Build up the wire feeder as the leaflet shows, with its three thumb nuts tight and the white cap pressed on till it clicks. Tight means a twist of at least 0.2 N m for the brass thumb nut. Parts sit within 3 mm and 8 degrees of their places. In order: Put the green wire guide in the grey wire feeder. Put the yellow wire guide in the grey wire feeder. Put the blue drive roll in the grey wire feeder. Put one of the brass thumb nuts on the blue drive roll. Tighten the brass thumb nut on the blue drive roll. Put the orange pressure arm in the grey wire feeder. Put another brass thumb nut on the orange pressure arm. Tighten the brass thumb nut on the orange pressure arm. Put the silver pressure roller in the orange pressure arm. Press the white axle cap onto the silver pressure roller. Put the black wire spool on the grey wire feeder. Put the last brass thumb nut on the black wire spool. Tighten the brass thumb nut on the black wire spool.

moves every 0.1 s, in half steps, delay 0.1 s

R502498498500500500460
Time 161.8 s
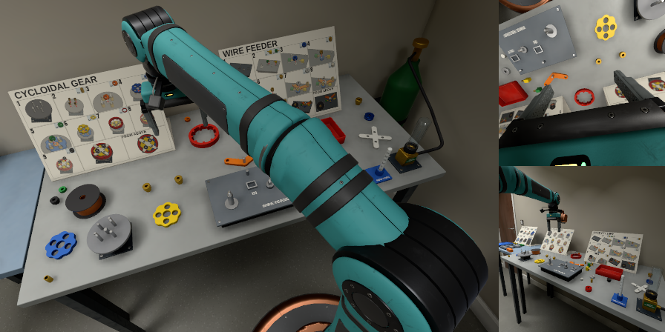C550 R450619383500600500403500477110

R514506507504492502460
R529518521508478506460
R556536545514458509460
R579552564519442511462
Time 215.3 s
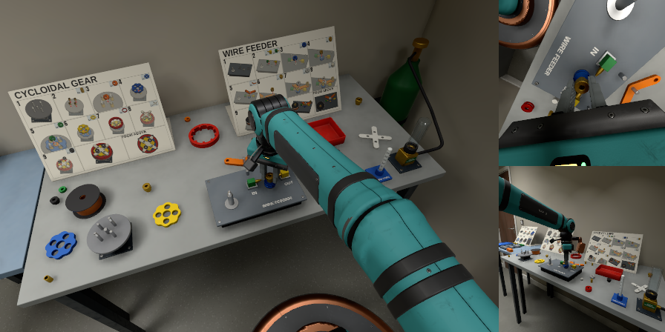C550 R504665376500600499412500548024

R500498500500636498500
R500498500500636498500
R500498500500638498500
R500498500500638500500
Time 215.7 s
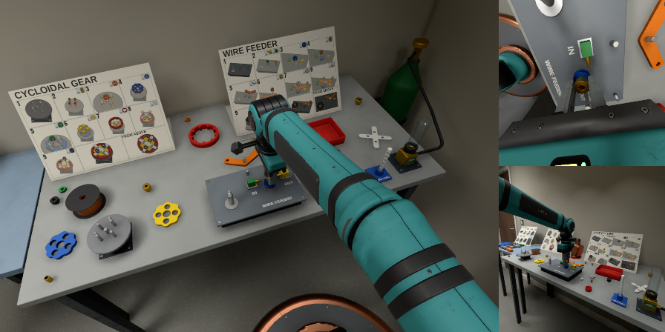C550 R504665376500600500476500597024

R500498500500638500500
R500498500500636500500
R500498500500630500500
R500498500500590500500
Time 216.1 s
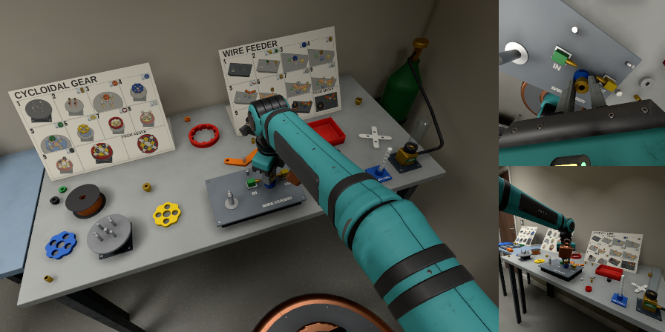C550 R504665377500600500557500582024

R500498500500546500500
hold
hold
hold
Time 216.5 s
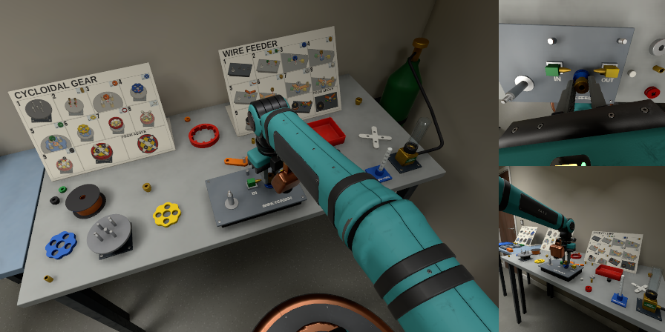C550 R504665377500600500585500553024

R500498500500500500510
R500498500500500500508
hold
hold
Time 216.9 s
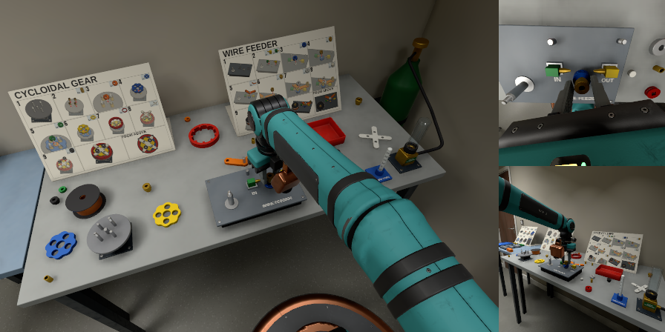C550 R504665377500600500585500553032

R500498498500474500500
R500498498500430500500
R500498498500388500500
R502498498500368500500
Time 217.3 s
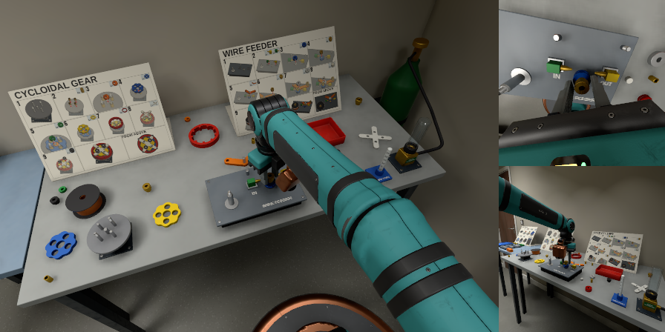C550 R504665377500600500570500571032

R502498498500362500500
R502498498500362500500
R500498498500362500500
R500498498500364500500
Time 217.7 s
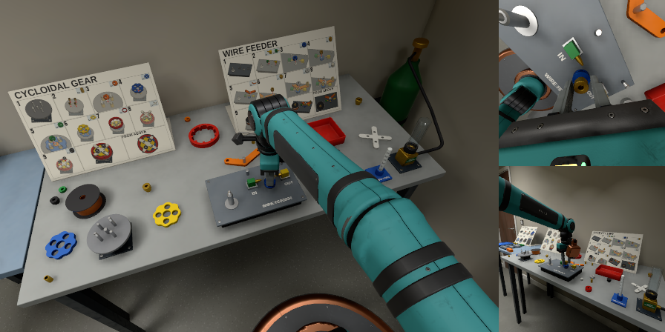C550 R505665377500600500484500599032

R500498498500364500500
R500498498502364500500
R500498498502362502500
R500498498500362502500
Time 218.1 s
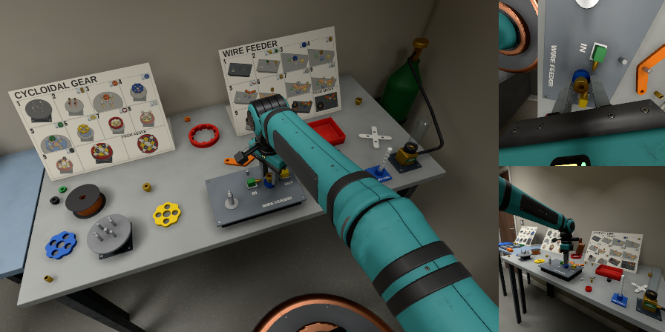C550 R504665377500600500416500554032

R502498498500362500500
R500498498500364500500
R500498498500364500500
R500498498500364502500
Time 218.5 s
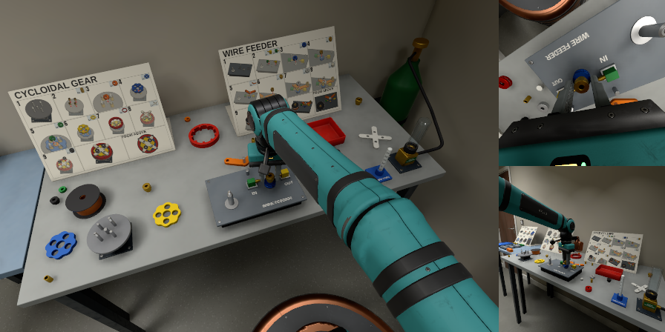C550 R504665377500600500401500484032

R502498500500362502500
R502498498500362502500
R502498498500362500500
R500498498500364500500
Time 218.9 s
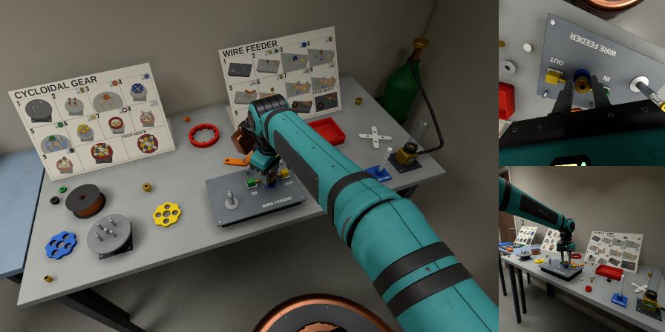C550 R504665377500600500446500416032

R500498498500364500500
R500498498500364500500
R500498498500362500500
R500498498500362500500
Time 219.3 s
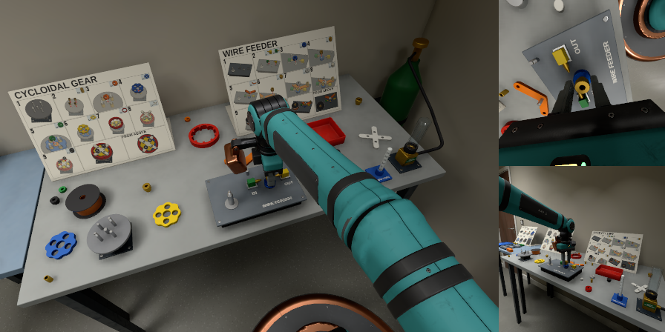C550 R504665377500600500526500403032

R500498500500362500500
R502498500498364500500
R502498500498364500500
R500498498498364500500
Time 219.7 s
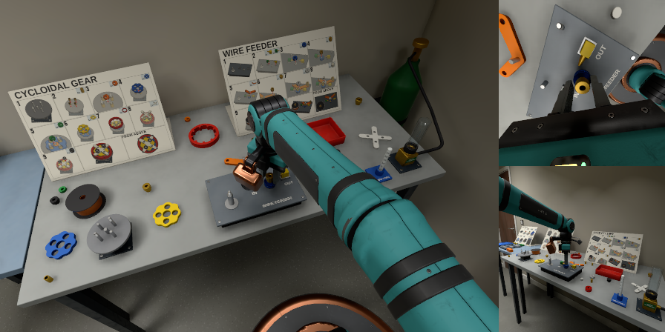C550 R504665377500600500589500455032

R500498498500388500500
R500498498500432500500
hold
R500498498
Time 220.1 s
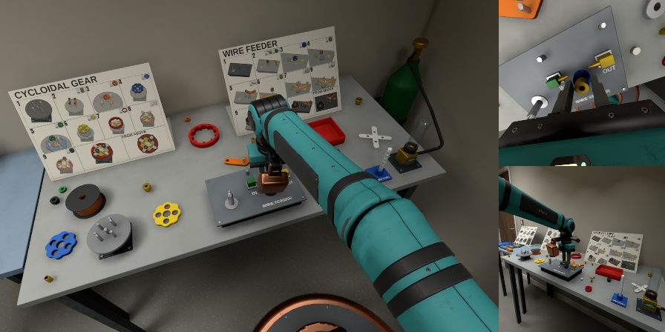C550 R504665377500600500599500514032

hold
hold
R500498498500500500468
hold
hold
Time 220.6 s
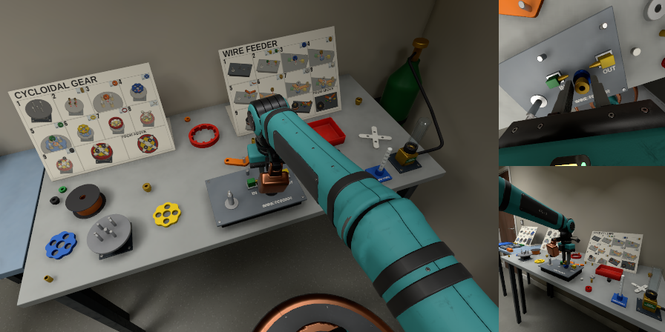C550 R504665377500600500599500514026

hold
R500498498500526500500
R500498498500570500500
R500498498500612500500
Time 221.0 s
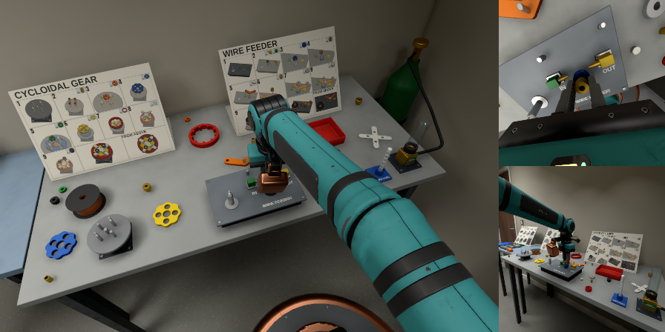C550 R504665377500600500600500507024

R500498498500632500500
R500498498500636500500
R500498498502636500500
R498498498502636500500
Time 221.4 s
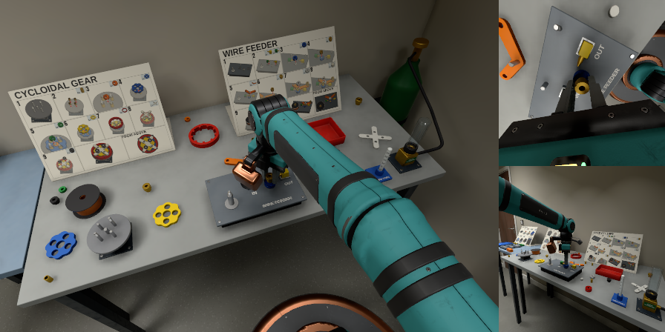C550 R505665377500600499576500435024

R498498498500638500500
R498498500500638500500
R498498500500638500500
R498498500502636500500
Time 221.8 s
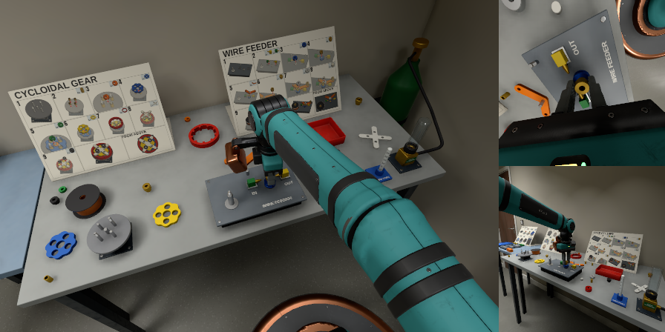C550 R505665376500600499491499400024

R498498500502636500500
R498498502502636500500
R498498502502638500500
R500498502502638500500
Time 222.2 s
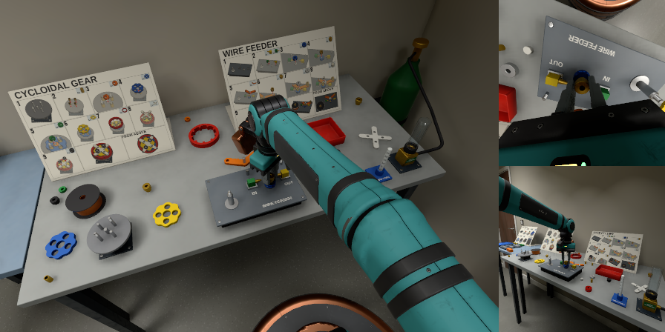C550 R505665376500600499427500431024

R500498500502638500500
R500498500502636500500
R500498500502636498500
R500498500500636498500
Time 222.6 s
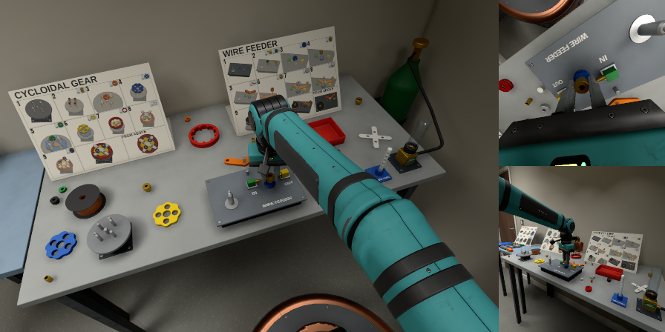C550 R504665376500600500402500518024

R500498500500638498500
R500498500500638498500
R500498500500638498500
R500498500500636498500
